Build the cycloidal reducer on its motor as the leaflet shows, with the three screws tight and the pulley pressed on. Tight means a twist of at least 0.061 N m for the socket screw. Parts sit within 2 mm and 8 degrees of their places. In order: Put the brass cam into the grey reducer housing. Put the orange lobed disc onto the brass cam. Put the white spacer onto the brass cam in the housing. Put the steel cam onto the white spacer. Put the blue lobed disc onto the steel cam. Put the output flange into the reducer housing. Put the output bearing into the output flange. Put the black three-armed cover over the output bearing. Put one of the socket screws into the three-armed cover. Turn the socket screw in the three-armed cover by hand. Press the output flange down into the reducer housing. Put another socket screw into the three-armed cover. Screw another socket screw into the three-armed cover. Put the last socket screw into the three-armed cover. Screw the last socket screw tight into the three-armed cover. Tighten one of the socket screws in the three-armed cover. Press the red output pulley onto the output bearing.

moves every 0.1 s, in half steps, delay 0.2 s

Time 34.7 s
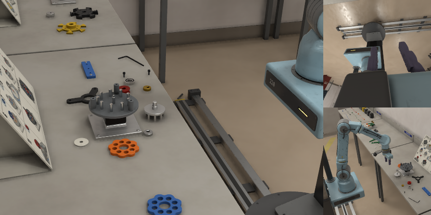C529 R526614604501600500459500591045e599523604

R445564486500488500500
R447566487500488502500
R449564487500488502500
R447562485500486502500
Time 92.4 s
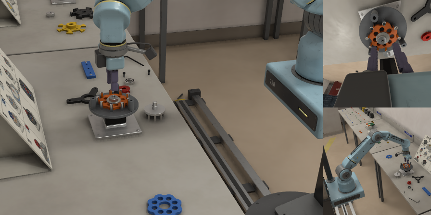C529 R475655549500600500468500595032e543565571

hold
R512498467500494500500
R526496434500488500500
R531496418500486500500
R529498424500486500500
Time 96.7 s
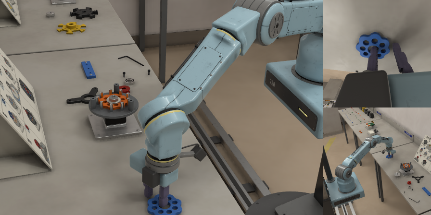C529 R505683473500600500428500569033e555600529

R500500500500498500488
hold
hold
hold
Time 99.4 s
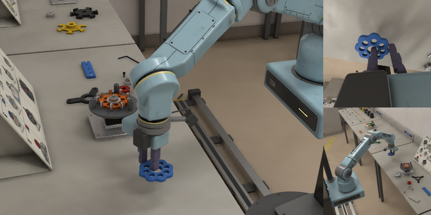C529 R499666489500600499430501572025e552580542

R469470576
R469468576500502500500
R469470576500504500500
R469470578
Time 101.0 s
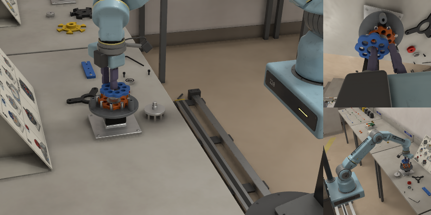C529 R474655551500600499436500577025e541566576

R498514506
R498514502
R498512502
hold
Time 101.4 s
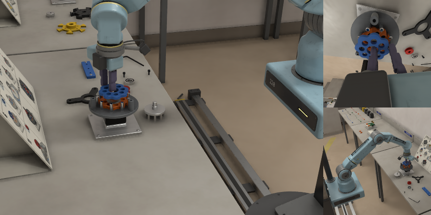C529 R473658554500600500436500577025e540567577

R500502500
hold
hold
hold
hold
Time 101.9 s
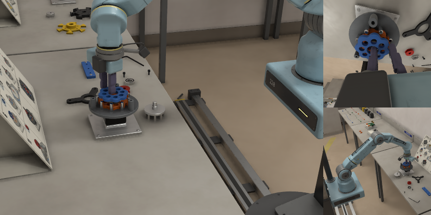C529 R473660554500600500436500577025e539567577

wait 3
R502502502
R504504502
hold
R502502500
R500502502
R500504502
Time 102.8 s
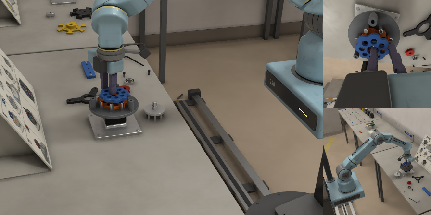C529 R473661554500600500436500577025e539567577

hold
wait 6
R500500498
R498498498
hold
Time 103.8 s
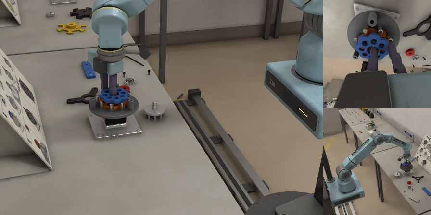C529 R473661555500600500436500577025e539568577

R500500500
hold
hold
hold
hold
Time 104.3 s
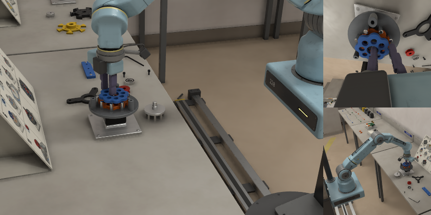C529 R473661554500600500436500577025e539568577

hold
hold
hold
R500500500500500500509
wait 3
R500500500500500500515
R500500500500500500505
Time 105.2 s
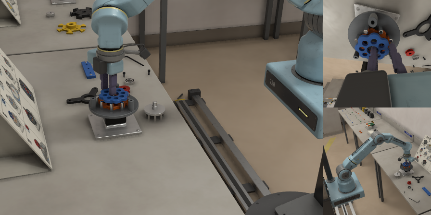C529 R473661554500600500436500577025e539568577

hold
hold
hold
hold
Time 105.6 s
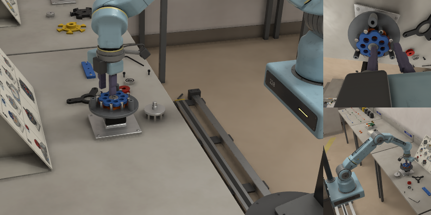C529 R473661554500600500436500577029e539568577

hold
hold
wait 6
R500484500
R500472500
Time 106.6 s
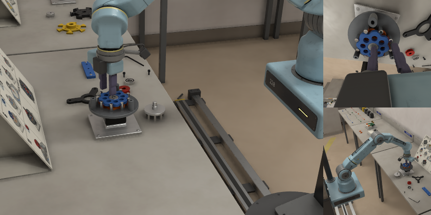C529 R473661554500600500436500577030e539568577

R500478500
hold
hold
hold
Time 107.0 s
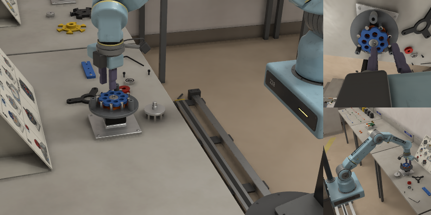C529 R473657554500600500436500577030e540566577

R520498507500496500490
R537494516500494500500
R543492519500494500500
R545498517500494500500e526466504
R557508520500492500500
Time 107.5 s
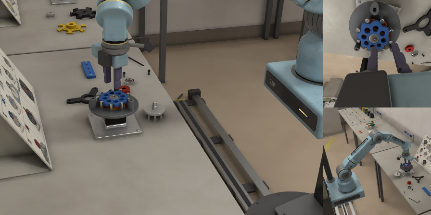C529 R478656557500600500434500575030e544560579

R569516522500488500500
R571522524500488498500
R569526524500490498500
R551540517500494500500
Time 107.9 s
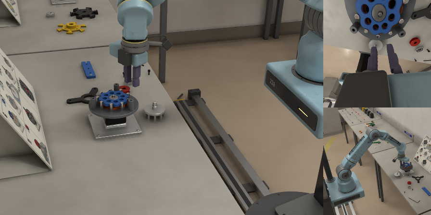C529 R491659561500600499428500570020e550553581

R531554510
R514550503
R506536502
R502518502
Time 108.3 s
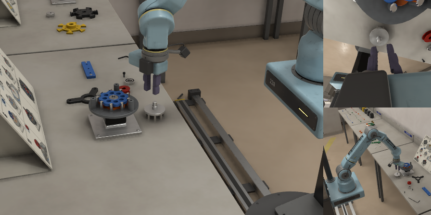C529 R501667564500600499426500567020e550553582

R500506500
hold
hold
hold
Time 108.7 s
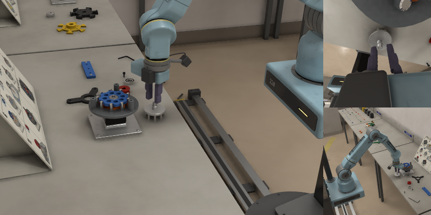C529 R501671564500600499426500567020e548555581

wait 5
R502504502500498500500
R504506504500496500500
R502508504
R500506502
R500506500
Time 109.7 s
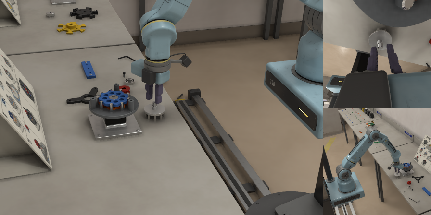C529 R502672565500600500425500566020e548555581

R500508500
R500508500
R500506500
R500504500
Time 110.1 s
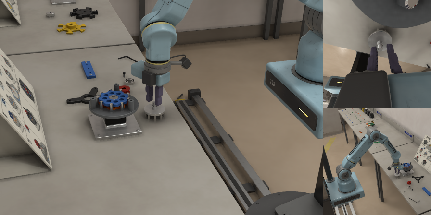C529 R502674565500600499425500566020e547557581

hold
hold
hold
R500500500500500500487
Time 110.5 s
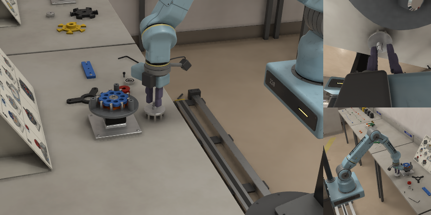C529 R502675565500600499425500566020e546557581

hold
hold
hold
hold
R500500500500500500496
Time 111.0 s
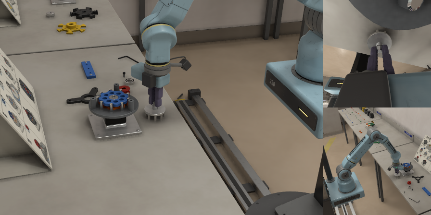C529 R502675565500600499425500566010e546557581

hold
hold
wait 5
R500488500
R498474500
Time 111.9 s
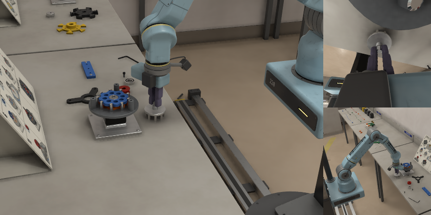C529 R502675565500600499425500566010e546557581

R498460500500504500500
R500450498500508500500
R500446498502508500500
R500446498502508500500
